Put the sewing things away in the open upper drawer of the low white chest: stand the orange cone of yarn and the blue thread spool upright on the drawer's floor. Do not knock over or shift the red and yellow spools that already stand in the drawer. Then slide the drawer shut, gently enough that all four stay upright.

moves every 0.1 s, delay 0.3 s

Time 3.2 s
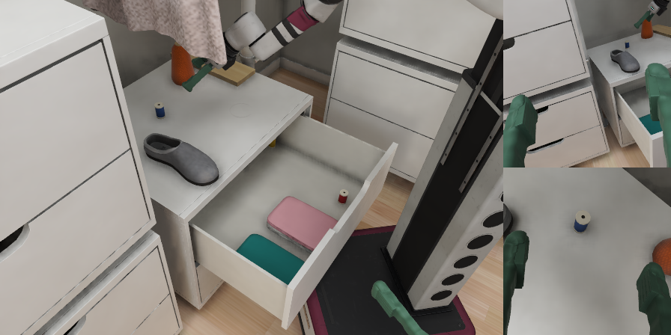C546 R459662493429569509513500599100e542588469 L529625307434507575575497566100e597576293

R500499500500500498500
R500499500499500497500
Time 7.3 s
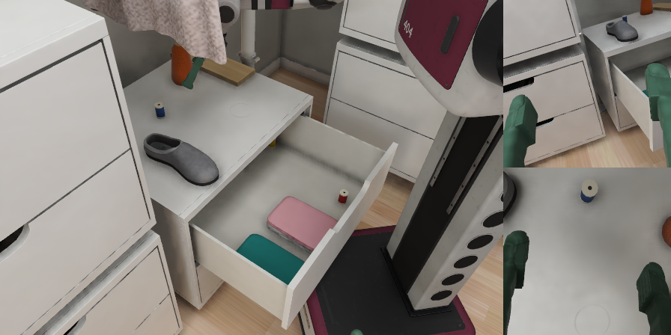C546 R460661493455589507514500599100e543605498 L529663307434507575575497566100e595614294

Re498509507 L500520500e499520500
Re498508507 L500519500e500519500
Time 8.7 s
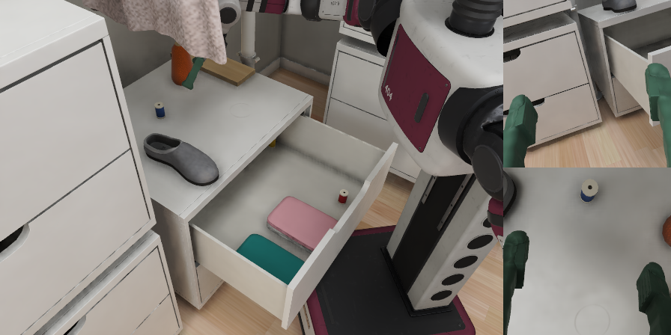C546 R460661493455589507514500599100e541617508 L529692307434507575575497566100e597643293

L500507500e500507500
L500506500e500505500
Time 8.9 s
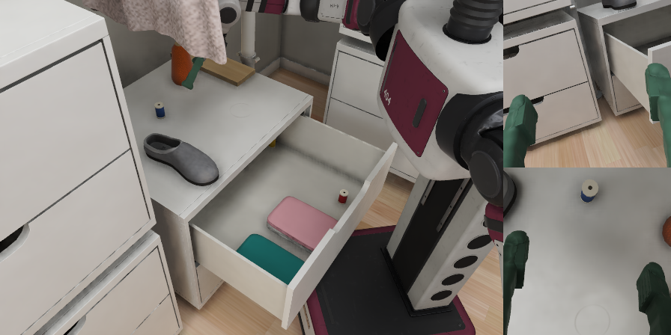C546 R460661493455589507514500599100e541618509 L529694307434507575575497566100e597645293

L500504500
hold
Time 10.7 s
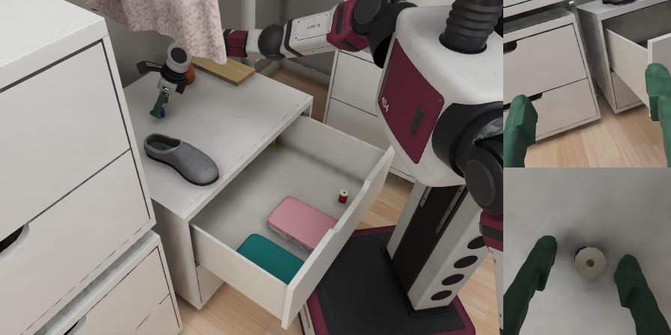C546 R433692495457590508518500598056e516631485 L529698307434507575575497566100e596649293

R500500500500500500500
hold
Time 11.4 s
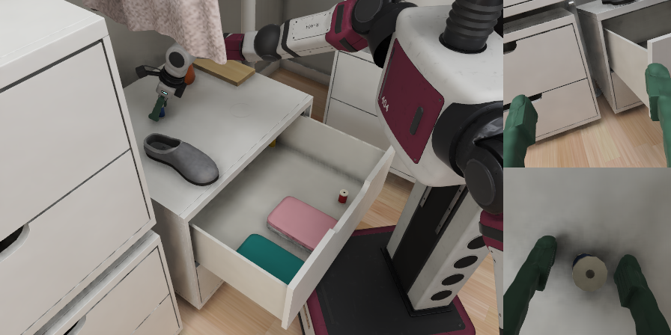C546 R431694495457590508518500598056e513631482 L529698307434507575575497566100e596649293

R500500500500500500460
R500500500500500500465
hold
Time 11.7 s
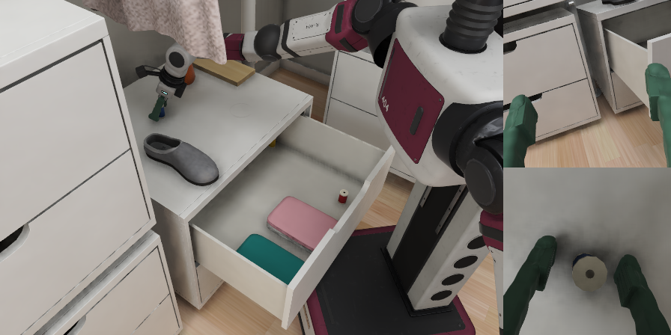C546 R431694495457590508518500598054e513630482 L529698307434507575575497566100e596649293

hold
hold
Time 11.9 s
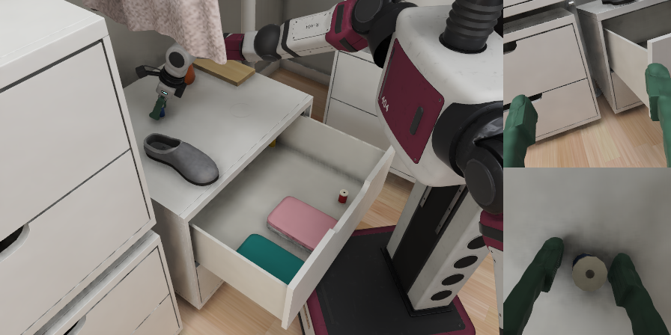C546 R431694495457590508518500598039e513630482 L529698307434507575575497566100e596649293

hold
R501498500
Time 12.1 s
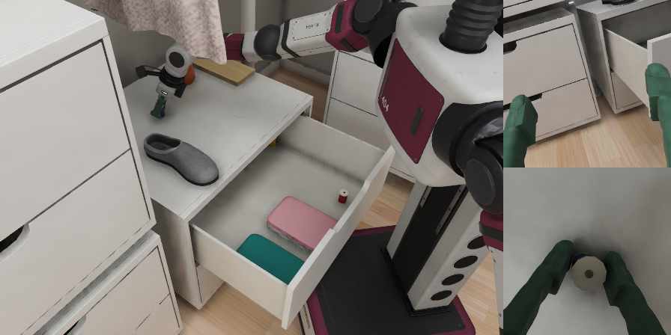C546 R431694495457590508518500598025e513630482 L529698307434507575575497566100e596649293

R503490500500499501500
R508482500499498501500
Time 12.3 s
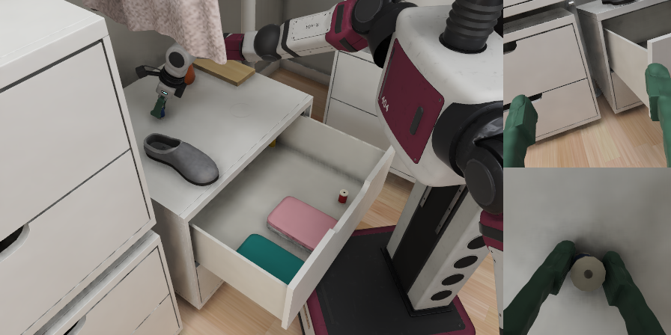C546 R431694495457590508518500598024e513630482 L529698307434507575575497566100e596649293

R524483498499495500500
R541490494500491499500
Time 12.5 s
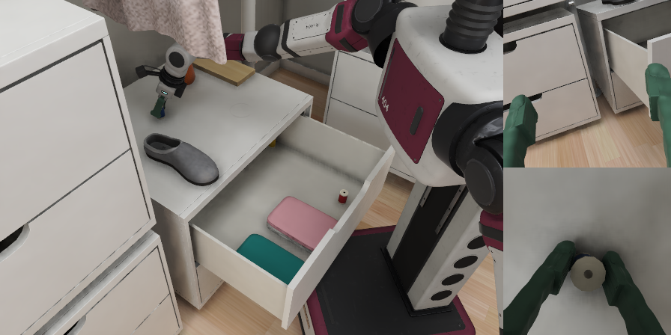C546 R431694495457590508518500598024e513631482 L529698307434507575575497566100e596649293

R549496491500491499500
R551499489499493499500
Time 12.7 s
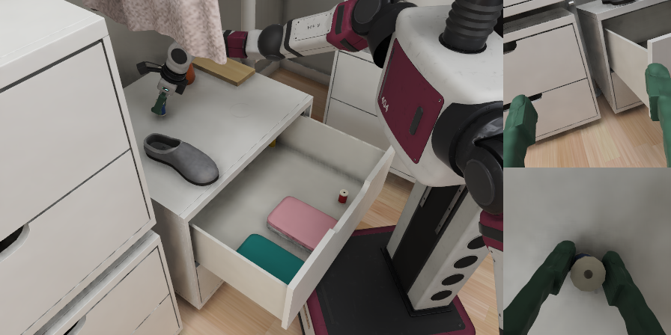C546 R433690495456589507516500599024e516632486 L529698307434507575575497566100e596649293

R551499487499495499500
R551499487499496499500
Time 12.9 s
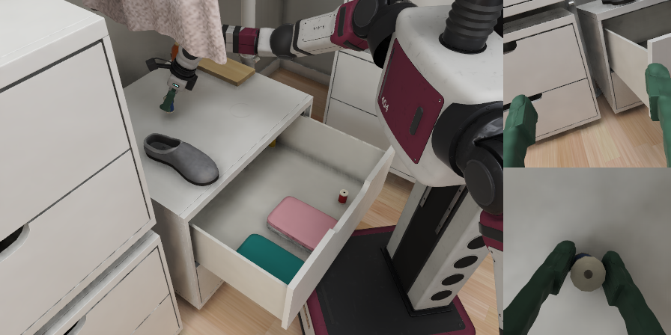C546 R442687493456589505510499599024e526635492 L529698307434507575575497566100e596649293

R550499487
R550499487499499498500
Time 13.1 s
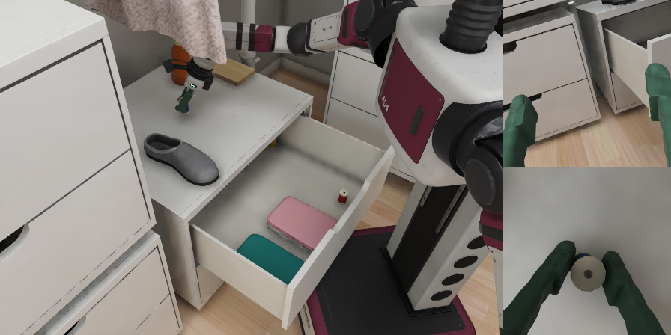C546 R453687491455589503505499600024e537636499 L529698307434507575575498566100e596649293

R550499487500499498500
R550499487500498499500
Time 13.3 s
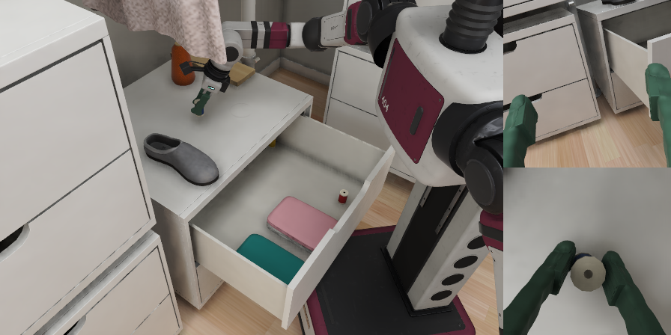C546 R464686488455589501502499600024e547635504 L529698307434507575575497566100e596649293

R550500487499498499500
R550501488499497499500
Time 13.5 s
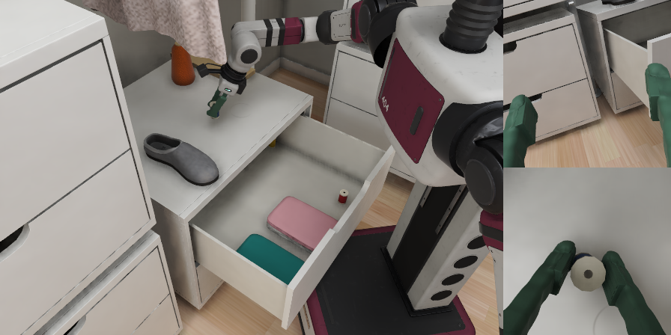C546 R476686485456590501501500600024e555632508 L529698307434507575575498566100e596649293

R551502489500496499500
R550503490500496499500
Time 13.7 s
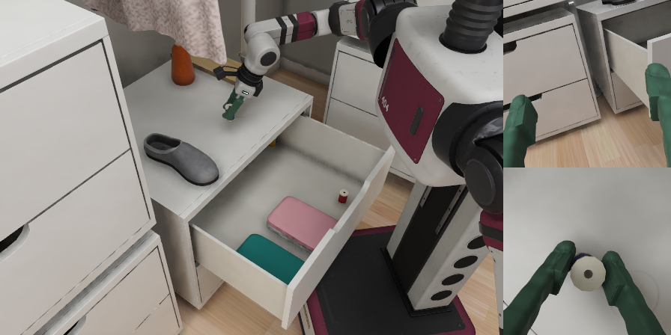C546 R487686482456590501500499600024e562627512 L529698307434507575575497566100e596649293

R547505491499496499500
R544508493499497499500
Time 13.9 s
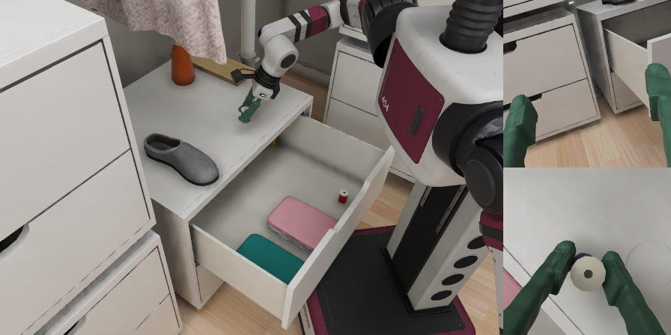C546 R498686479456590499498500600024e568621514 L529698307434507575575497566100e596649293

R535511496
R523511499
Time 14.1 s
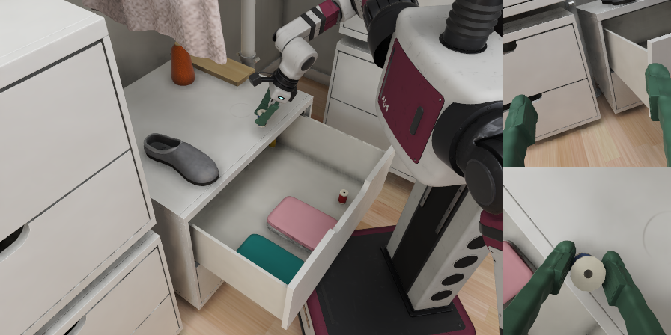C546 R509687477456590498495499600024e573614516 L529698307434507575575497566100e596649293

R511507500500501499500
hold
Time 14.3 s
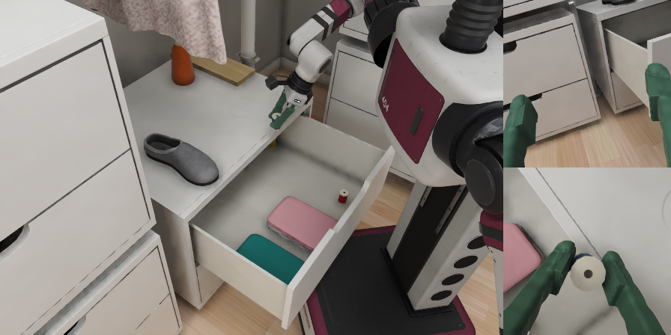C546 R519688475457590497492500600024e578611516 L529698307434507575575497566100e596649293

R500500500
hold
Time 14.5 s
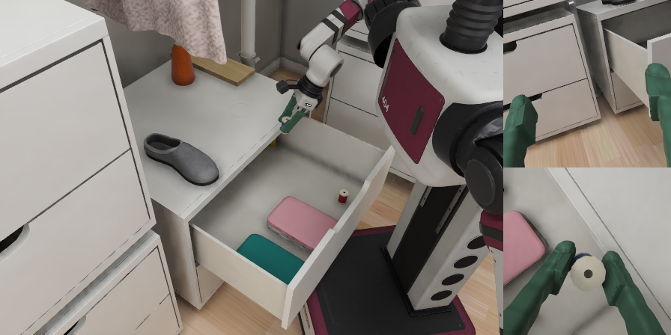C546 R525691474457590496492500600024e583612515 L529698307434507575575498566100e596649293

R502502500
R510512502500502500500
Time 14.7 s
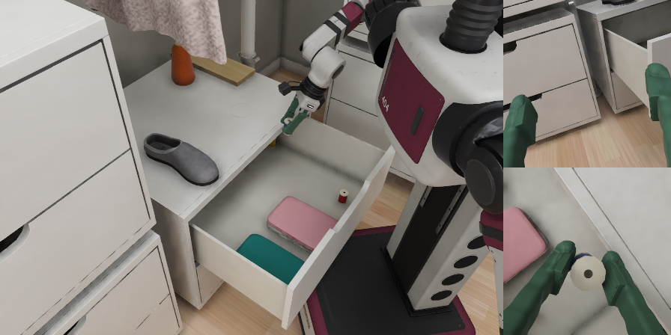C546 R525691474457590497493500600024e584612515 L529698307434507575575498566100e596649293

R518523504500504501500
R522535508500507501500
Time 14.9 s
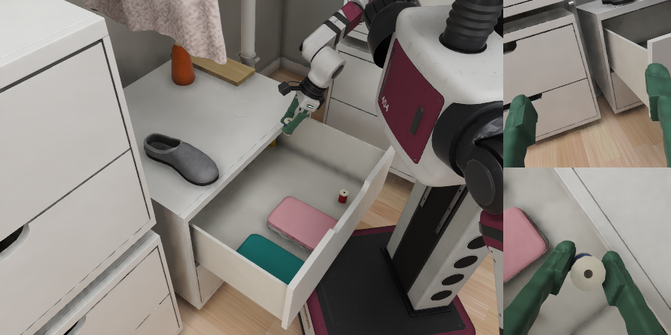C546 R525691474458590497493500600024e584612515 L529698307434507575575497566100e596649293

R522543511500510500500
R519547512500513500500
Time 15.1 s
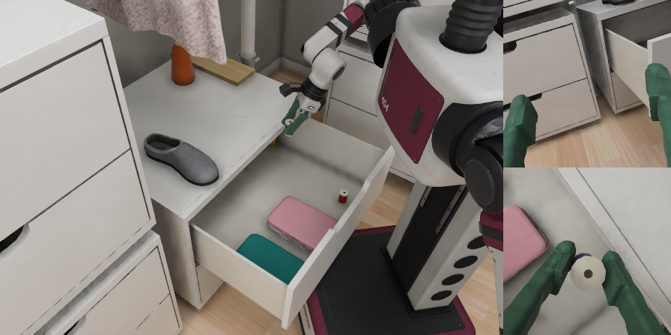C546 R527694475458590497494500600024e588615514 L529698307434507575575497566100e596649293

R517549513500514500500
R516550513500514500500
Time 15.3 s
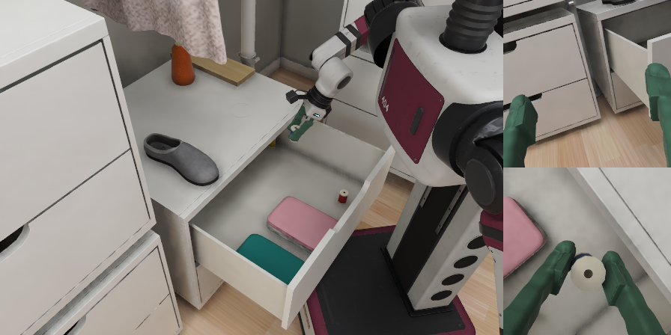C546 R532701476456590500500500600024e597621508 L529698307434507575575497566100e596649293

R514549512500514501500
R509548511500513500500
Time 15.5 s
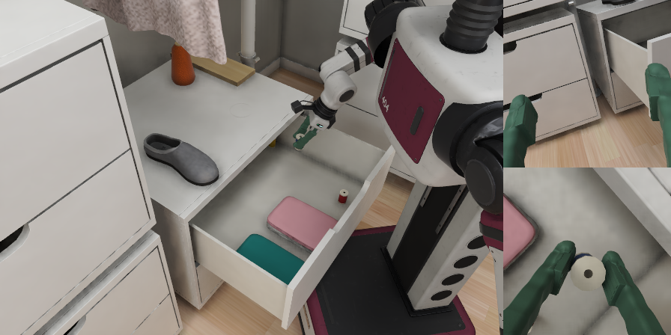C546 R536712479456590504509500600024e605629500 L529698307434507575575498566100e596649293

R505547510501511499500
R503539505501507499500
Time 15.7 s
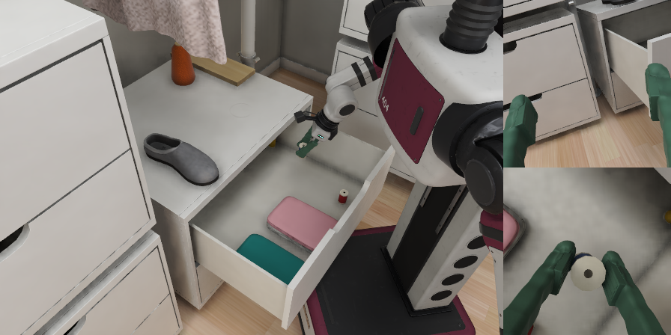C546 R540724482457590508520500598024e609636491 L529698307434507575575497566100e596649293

R501530502
R500521501
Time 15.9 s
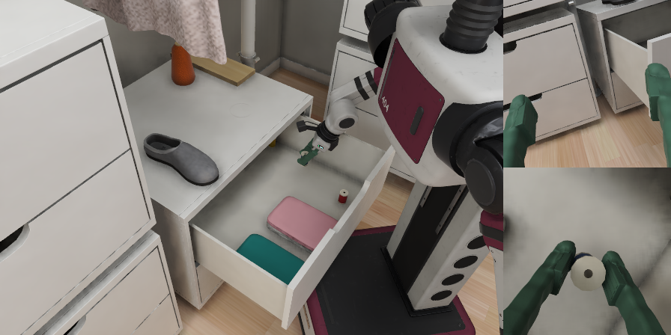C546 R542735484457590513530501595024e608643485 L529698307434507575575498566100e596649293

R500514500
hold
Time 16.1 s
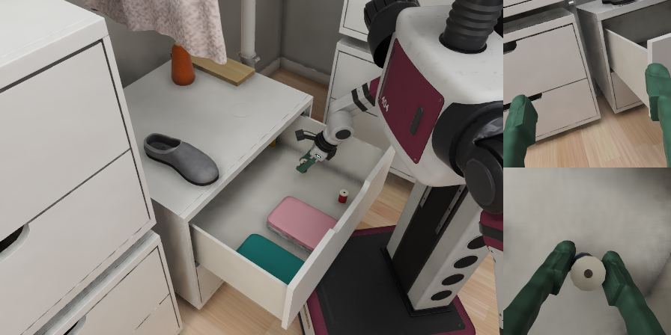C546 R543744486459590516535500594024e605648481 L529698307434507575575497566100e596649293

R501501500
hold
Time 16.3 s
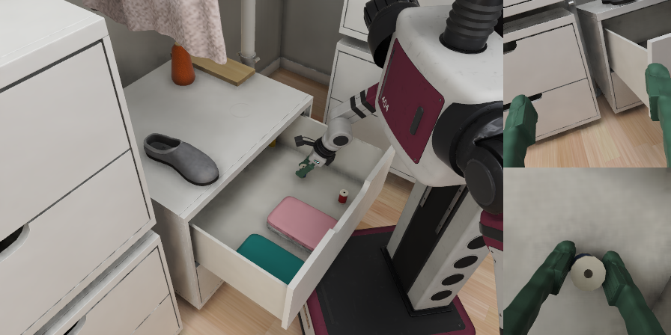C546 R543749486459590516536500593024e602651479 L529698307434507575575497566100e596649293

hold
R500500501500500500540
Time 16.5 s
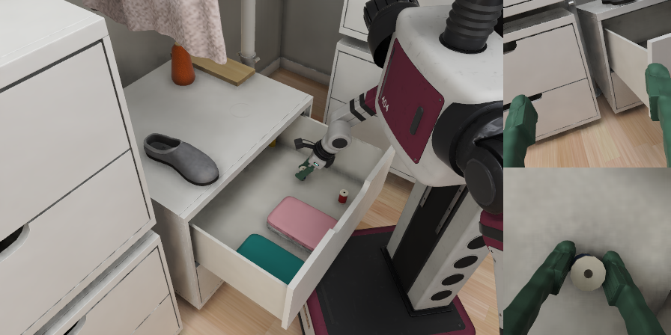C546 R543751486459590516536500593024e601652478 L529698307434507575575497566100e596649293

R500500501500500500540
R500500500500500500540
R500500500500500500540
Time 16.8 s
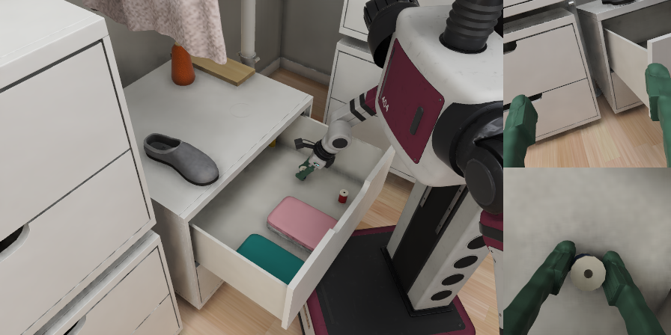C546 R543751486459590516536500593024e601652478 L529698307434507575575497566100e596649293

R500500500500500500540
R500500500500500500540
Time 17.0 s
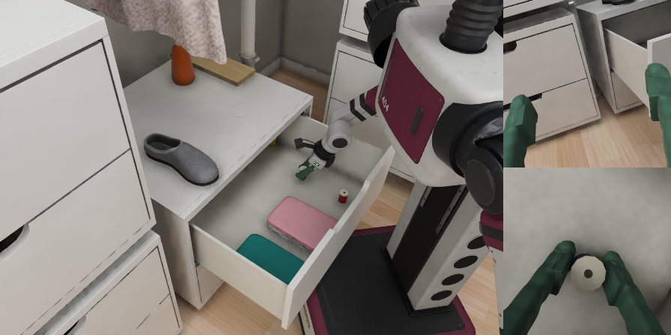C546 R543751486459590516536500593025e601652478 L529698307434507575575497566100e596649293

R499500500500500500540
R499500500500500500536
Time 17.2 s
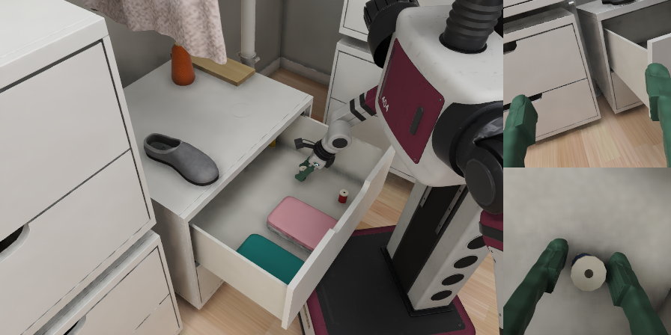C546 R543751486459590516536500593041e601652478 L529698307434507575575497566100e596649293

R500500500
hold
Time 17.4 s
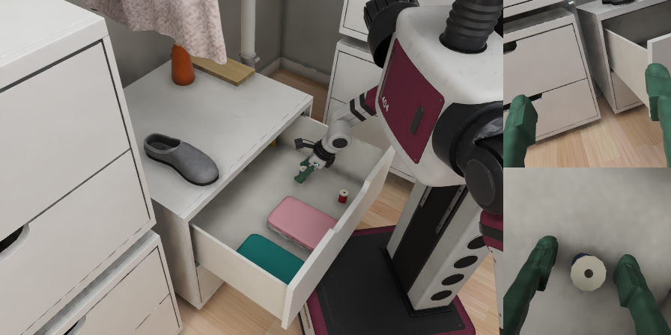C546 R543751486459590516536500593059e601652478 L529698307434507575575497566100e596649293

hold
hold
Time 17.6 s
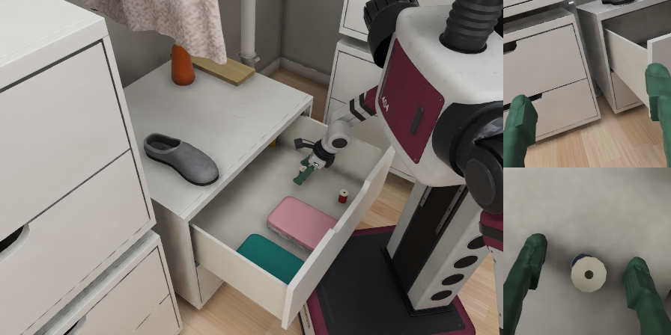C546 R543751486459590516536500593077e601652478 L529698307434507575575497566100e596649293

hold
hold
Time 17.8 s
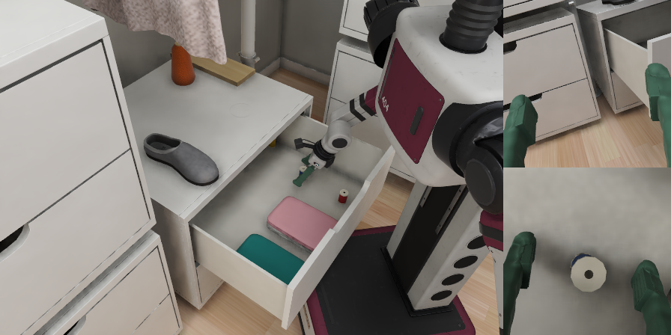C546 R543751486459590516536500593090e601652478 L529698307434507575575497566100e596649293

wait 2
R500497500
R500487500
R501476500
R502463499499500500500
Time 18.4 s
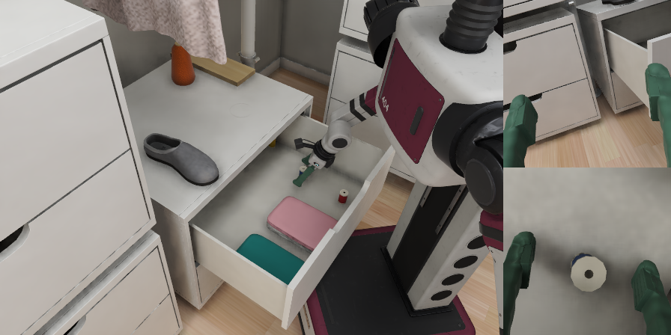C546 R543751486459590516536500593090e601652478 L529698307434507575575497566100e596649293

R502454499498500501500
R501450500497502499500
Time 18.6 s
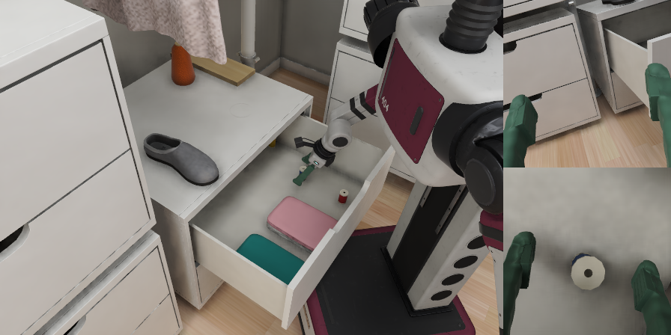C546 R543748486459590516536500593090e602651479 L529698307434507575575497566100e596649293

R499449502497504497500
R497449503498505497500
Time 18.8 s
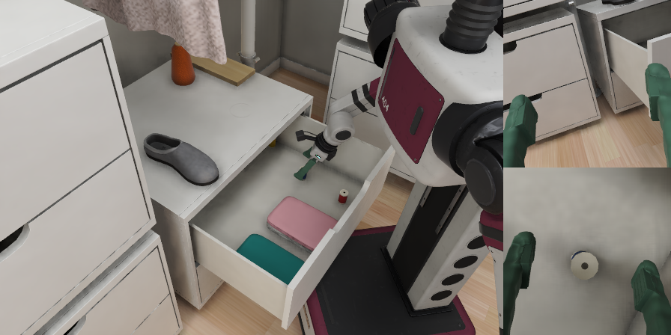C546 R543740486459590516536500593090e606646483 L529698307434507575575497566100e596649293

R495450504500506497500
R492450505501506498500
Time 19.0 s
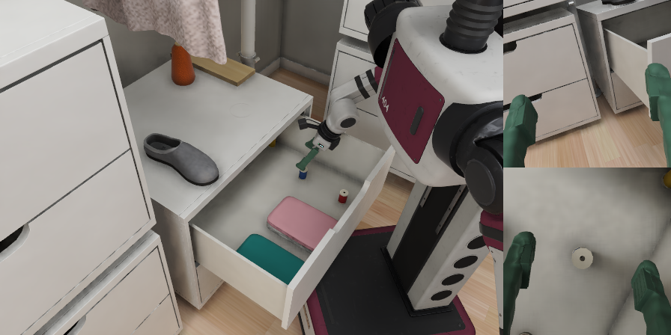C546 R544729486459590514537502593090e609638489 L529698307434507575575498566100e596649293

R488452508501506499500
R478460513501504500500
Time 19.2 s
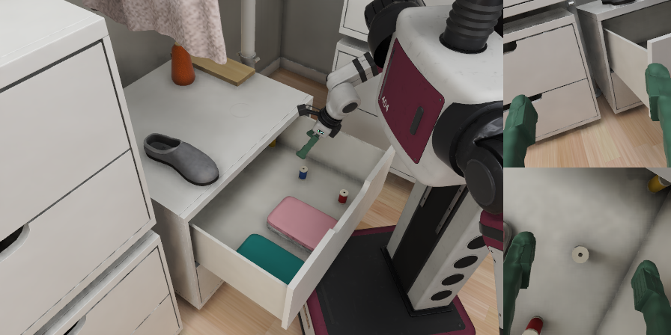C546 R543717486462592514540503591090e608630497 L529698307434507575575498566100e596649293

R468468519502501502500
R461478523502499503500
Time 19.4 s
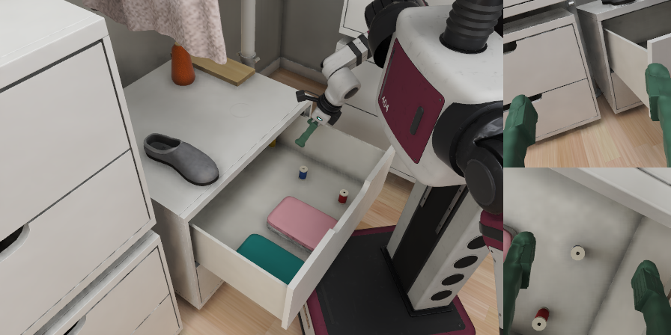C546 R542706487465592516544501590090e601620507 L529698307434507575575498566100e596649293

R457485526502498504500
R455489526502499505500
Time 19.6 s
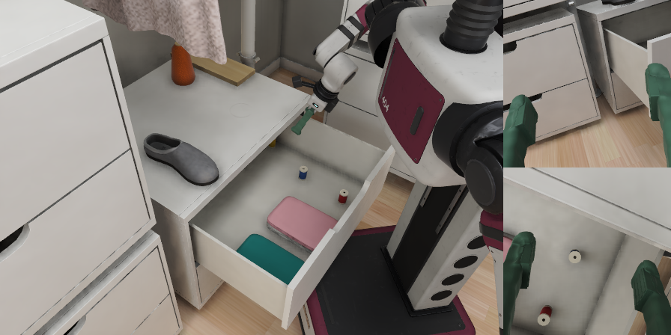C546 R537697490465592518547501588090e590609514 L529698307434507575575498566100e596649293

R454491526502500505500
R454491526503501505500
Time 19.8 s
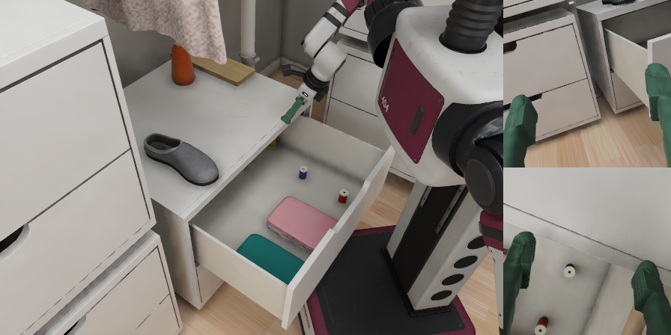C546 R529691495463591519547500588090e578600518 L529698307434507575575497566100e596649293

R455491525503501505500
R455490525503502504500
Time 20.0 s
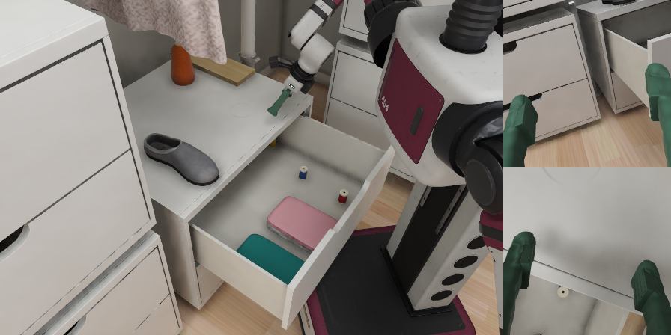C546 R519689501460590520546501589090e572596518 L529698307434507575575497566100e596649293

R455489525503503504500
R455488525502504505500
